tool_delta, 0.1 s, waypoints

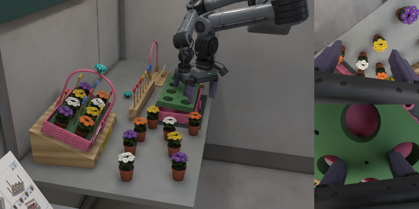R 144 736 1689, -8 99 7, 57 10 -82, 76. L 187 551 1215, 0 100 0, -84 0 -54, 94. Base. Camera 834, 1 43 90, 100 -3 0

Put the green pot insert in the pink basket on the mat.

R501503514500500500491 L500500500 B500500500
